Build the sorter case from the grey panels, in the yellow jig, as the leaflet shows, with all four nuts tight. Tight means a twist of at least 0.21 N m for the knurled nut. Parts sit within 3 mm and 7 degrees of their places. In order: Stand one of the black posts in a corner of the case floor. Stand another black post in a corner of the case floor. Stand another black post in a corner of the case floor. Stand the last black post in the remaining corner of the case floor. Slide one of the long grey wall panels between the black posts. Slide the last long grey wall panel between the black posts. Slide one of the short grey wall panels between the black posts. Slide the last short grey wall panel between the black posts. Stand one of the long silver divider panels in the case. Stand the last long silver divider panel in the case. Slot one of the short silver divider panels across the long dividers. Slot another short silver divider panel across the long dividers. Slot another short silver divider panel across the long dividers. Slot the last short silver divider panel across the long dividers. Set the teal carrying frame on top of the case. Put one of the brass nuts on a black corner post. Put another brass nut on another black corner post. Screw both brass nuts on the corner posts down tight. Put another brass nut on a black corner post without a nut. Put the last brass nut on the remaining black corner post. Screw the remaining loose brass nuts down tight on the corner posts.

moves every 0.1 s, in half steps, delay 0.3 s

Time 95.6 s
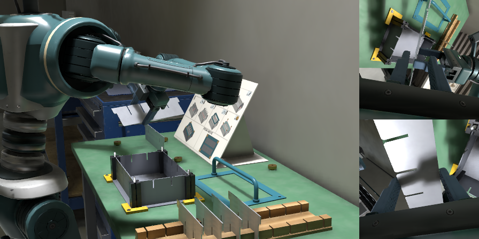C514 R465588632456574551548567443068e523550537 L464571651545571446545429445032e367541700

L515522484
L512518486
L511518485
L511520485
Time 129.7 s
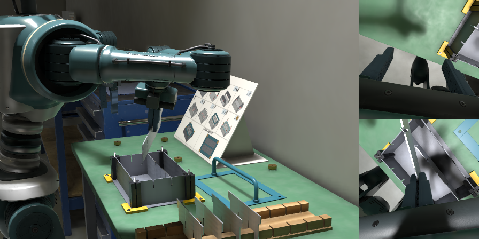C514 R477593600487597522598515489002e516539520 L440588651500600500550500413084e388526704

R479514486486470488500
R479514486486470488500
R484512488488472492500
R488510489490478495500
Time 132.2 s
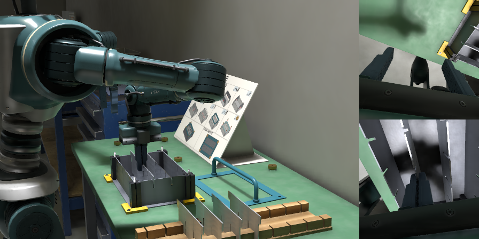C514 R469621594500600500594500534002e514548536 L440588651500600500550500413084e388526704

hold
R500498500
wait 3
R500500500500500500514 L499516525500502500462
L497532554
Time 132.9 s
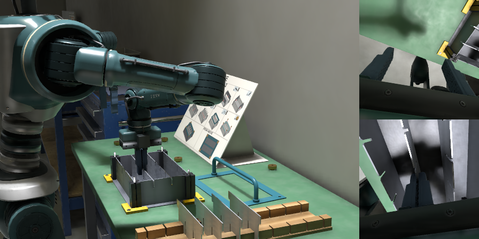C514 R469623594500600500594500534002e514550536 L440588651500600500550500413084e388526704

L495546575500502500500
R500494500 L494552589500504500500
R500466500 L494556595
R503440497500500500516 L494556595500504500500
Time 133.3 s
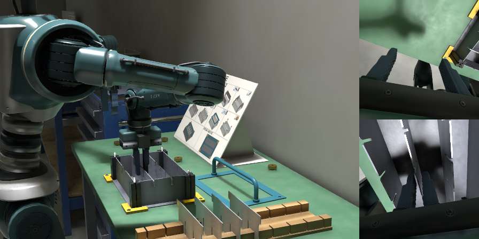C514 R469623594500600500594500534016e514550536 L440592658500600500549500413069e383528704

R514444479 L494556595
R528462459 L495554593501504499500
R544482436 L495554593
R557496419 L495556593503504500500e496502501
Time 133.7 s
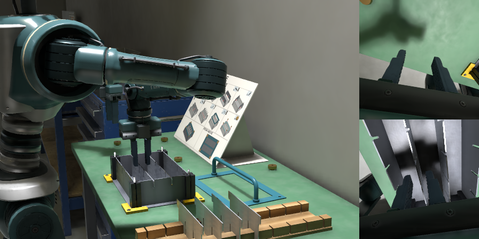C514 R470615594500600500594500534029e514546535 L438605678500600499546500411046e371533703

R560502414 L495556593
R563502414 L497552592501502499500
R561500415e465480389 L496544573500502500500
R560498414e456476391 L497532554500502500500
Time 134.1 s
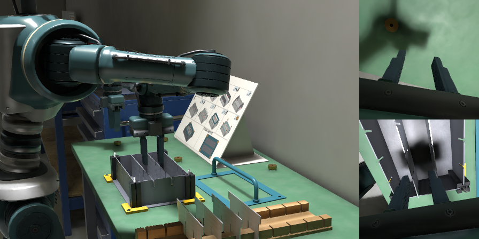C514 R480611579500600500594500534032e515541517 L437617699500600500544500410046e367535703

R560498414 L498516528501502499500
R561498413499500499500 L500504508
R561500413
R561500413
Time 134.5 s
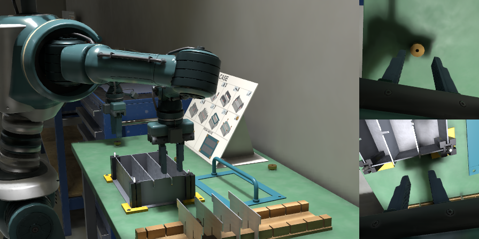C514 R493611560499600500594501534032e507537491 L436626714500600500542500409046e370537703

R563500414
R561500415
R560500414
R558500418
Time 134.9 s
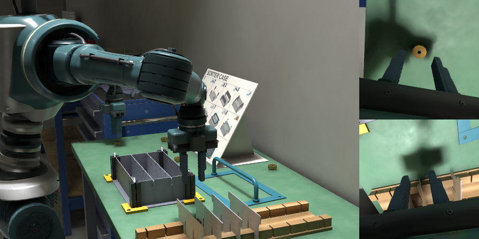C514 R507611541500600500594500534032e493536472 L436626714500600500542500409046e370537703

R547500433
R534498451
R517498474
R506500492
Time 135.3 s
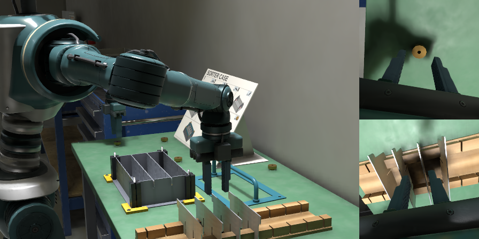C514 R520611523499600500594501534032e482535462 L436625714500600500542500409046e370537703

hold
hold
R499524501
R500548503500498500484
R501554501
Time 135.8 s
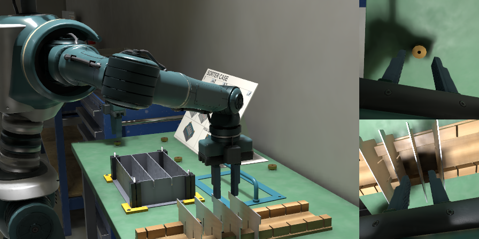C514 R523611518500600499594501534032e479535461 L436626714500600500542500409046e370537703

R500546500500500500500
R499528499
hold
R500500500
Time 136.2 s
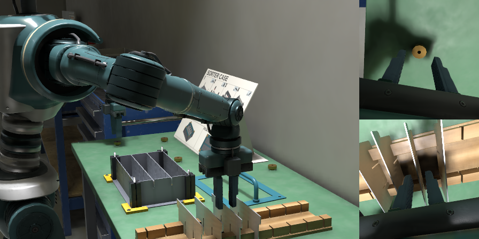C514 R523619519499600499594501535018e482536462 L436626714500600500542500409046e370537703

R500500500500500500484
hold
hold
hold
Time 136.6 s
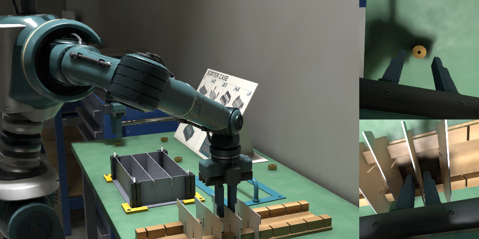C514 R523622518499600499594501535016e483536463 L436626714500600500542500409046e370537703

hold
hold
R500462500
R498426504500498500500
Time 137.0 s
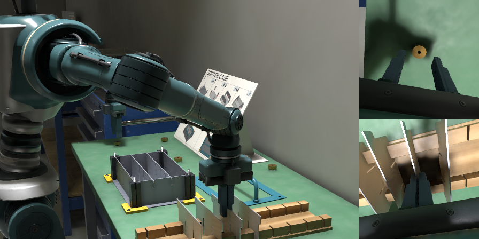C514 R523622518499600499594501535002e483536463 L436626714500600500542500409046e370537703

R488424519500488500500
R477442537500478500500
R469458552500470500500
R467470559500466500500
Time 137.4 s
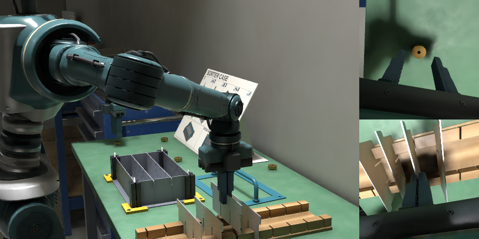C514 R523615519499600499594501535001e481535461 L436625714500600500542500409046e370537703

R463478563500464500500
R461480564500464500500e540492529 Le499500501
R461484564499464501500
R462486566500464500500
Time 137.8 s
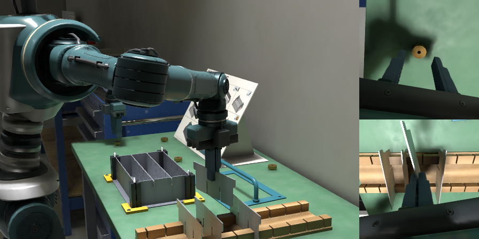C514 R517605529500600499584500554001e483535463 L436626714500600500542500409046e370537703

R460490569500462500500
R458490570500462500500
R458492570501464501500e550490562 Le501500501
R458492570501464501500e549488572
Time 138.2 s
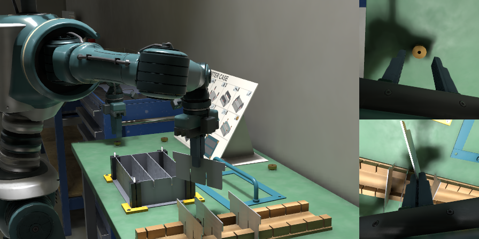C514 R507601545500600499563501577001e493534471 L436626714500600500542500409046e370537703

R458494570500464500500e547492576
R458494573500464500500e545492583
R458494573501464501500
R458496573501464501500
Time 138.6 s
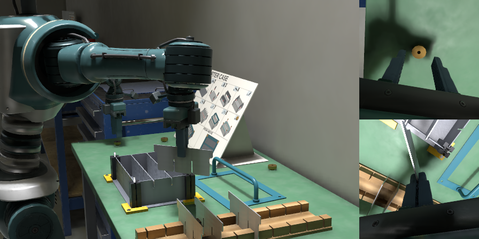C514 R498599560500600499539501592001e504532485 L436626714500600500542500409046e370537703

R457500571500464500500
R458500570500462500500
R459500571501464501500
R459502571501464501500 L500500500
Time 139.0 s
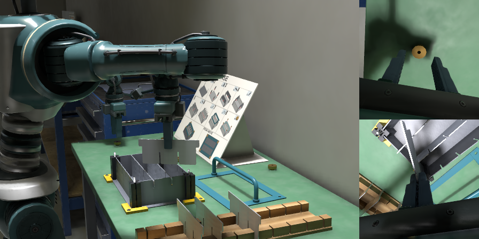C514 R489599576500600499512501599001e513531504 L436626714500600500542500409046e370537703

R458504570501464499500e501500594
R460504566501466499500e495496588
R467504553500472500500
R478506538500480500500
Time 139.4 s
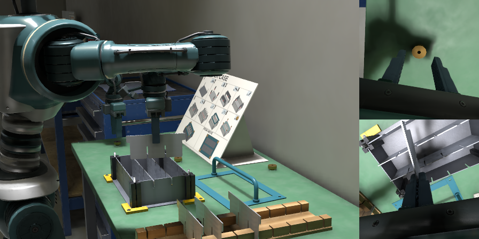C514 R479599592500600499484501599001e516532525 L436626714500600500542500409046e370537703

R489504521501490501500
R497500505501496501500
hold
hold
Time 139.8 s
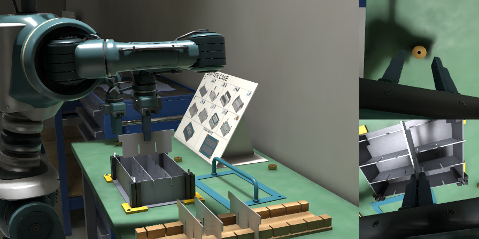C514 R473601602501600499466501594001e515532541 L436626714500600500542500409046e371536703

R500514500
R501528499
R500528497
R499522499
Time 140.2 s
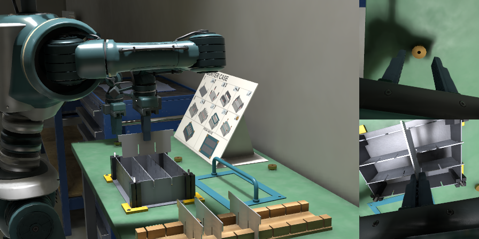C514 R473601602500600500465500594001e515532541 L436626714500600500542500409046e371537703

R500518500
R500520500
R500530500
R500538500
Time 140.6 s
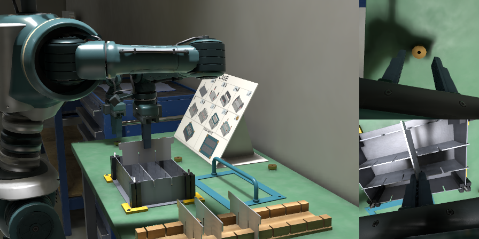C514 R473607602500600499465500594001e515536541 L436626714500600500542500409046e371537703

R500540500
R500538500
R500538500
R500536500
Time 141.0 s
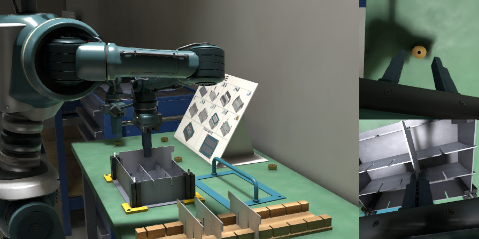C514 R473614602500600499465501594001e514539542 L436626714500600500542500409046e371537703

R500526500
R500516500
R500508500
hold
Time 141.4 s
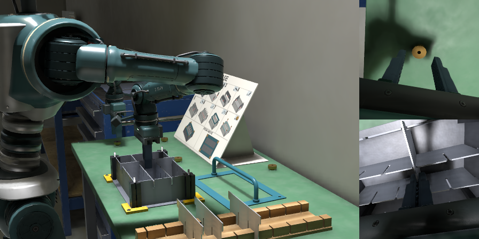C514 R473622602500600499465501594001e513544542 L436626714500600500542500409046e371537703

hold
R500500500500500500514
hold
hold
hold
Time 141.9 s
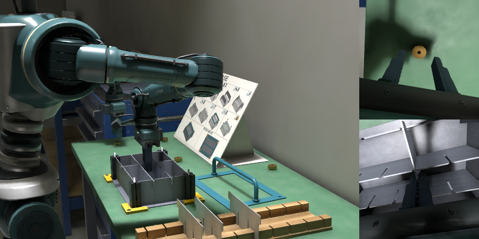C514 R473624602500600500465500594001e513546543 L436626714500600500542500409046e371537703

R500494500
R500462500
R502432496500502500517
R512436481500510500500
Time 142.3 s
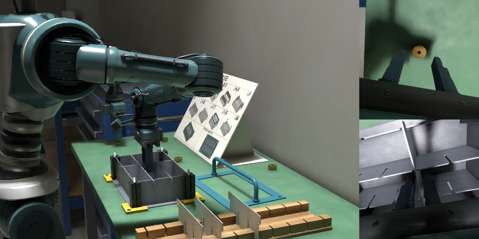C514 R473624602500600500465500594015e513546543 L436626714500600500542500409046e371537703

R526460463500520500500
R540480448500530500500
R546490440500534500500
R549496435500536500500
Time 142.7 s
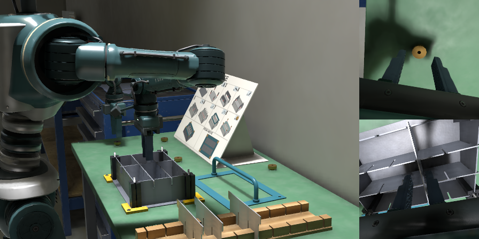C514 R474613601500600500468500595028e515540539 L436626714500600500542500409046e371537703

R550500433499538499500e496486415
R550500433497538500500
R549498435499538501500
R547498433500536500500
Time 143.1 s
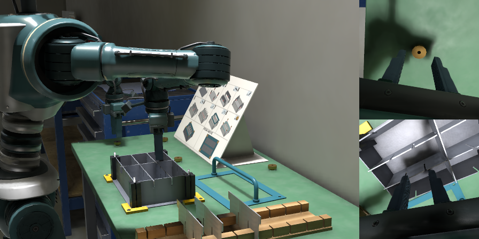C514 R484610588500600500492500600032e516537522 L436626714500600500542500409046e371537703

R549498432500536500500
R550498433500536500500
R550498436499536499500
R549498435499538499500
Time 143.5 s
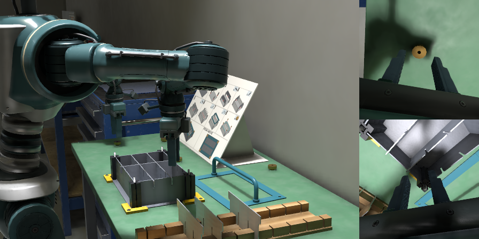C514 R494609573500600500521500598032e512536503 L436626714500600500542500409046e370537703

R549500435500538500500
R550502433500536500500
R550502433499536501500
R550502433497538500500
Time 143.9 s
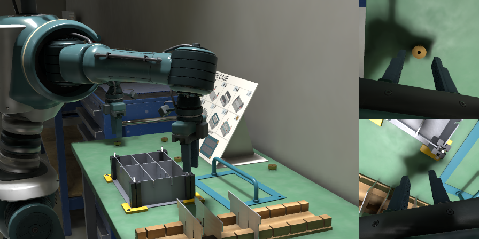C514 R505609559500600499547500588032e505535486 L436626714500600500542500409046e370537703

R550502433499538499500
R549502435500536500500
R549502435500536500500
R549504437500536500500
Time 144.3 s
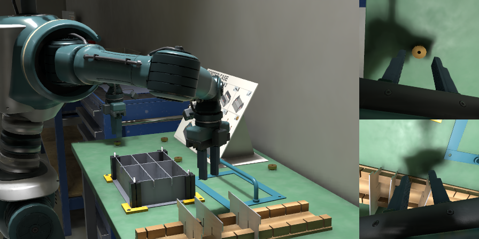C514 R516609544499600499570501571032e496535475 L436626714500600500542500409046e370537703

R547504439500536500500
R540504448499530499500
R527504465499520499500
R514502482500510500500
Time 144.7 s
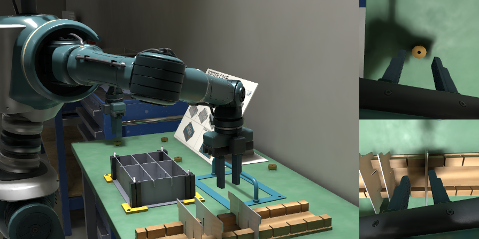C514 R527610530499600499587501549032e490535468 L436626714500600500542500409046e370537703

hold
hold
hold
R500524500
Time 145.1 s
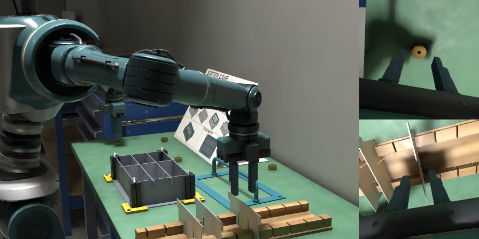C514 R533611522499600499594501534032e487535466 L436626714500600500542500409046e370537703

R500548500499498499483
R500556500e515504511
R500546503e514502512
R500526500e508500506
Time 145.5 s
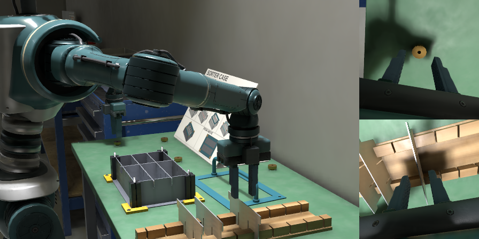C514 R533614522499600499594501534032e488536467 L436626714500600500542500409046e370537703

hold
R500500500
R499500501500500500485
hold
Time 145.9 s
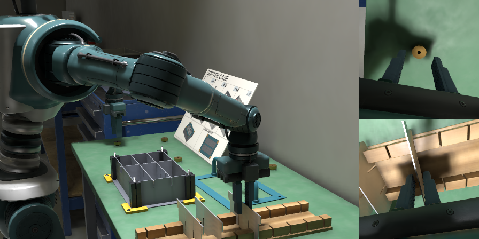C514 R533622522500600498594501535015e490536469 L436626714500600500542500409046e370537703

hold
hold
hold
hold
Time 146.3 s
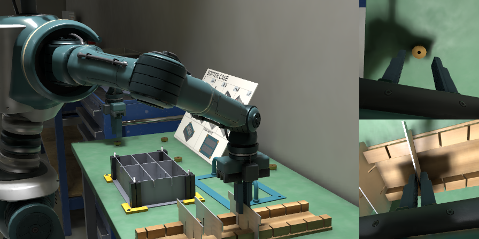C514 R533622522500600499594501535003e490536469 L436626714500600500542500409046e370537703

R500462500
R497428503
R485428519501490501500
R471450540501480501500
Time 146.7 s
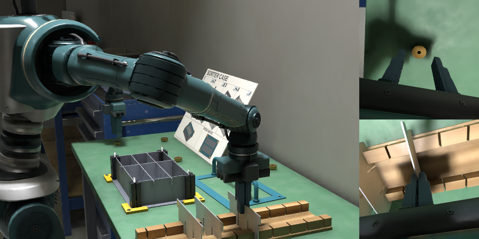C514 R533622522500600498594501535001e490536469 L436626714500600500542500409046e370537703

R460470560500470500500
R451478571500464500500
R446484575500464500500
R446486575500464500500
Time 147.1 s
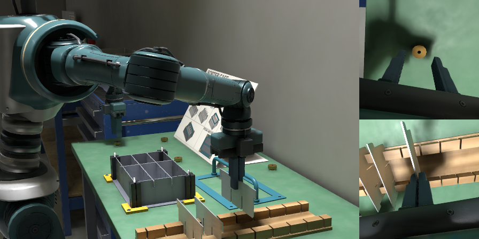C514 R530609526499600499591501542001e488535467 L436626714500600500542500409046e370537703

R448484574500464500500e540492539
R448482574501464501500e538490549
R446480575501462501500e541488555
R446480575500462500500
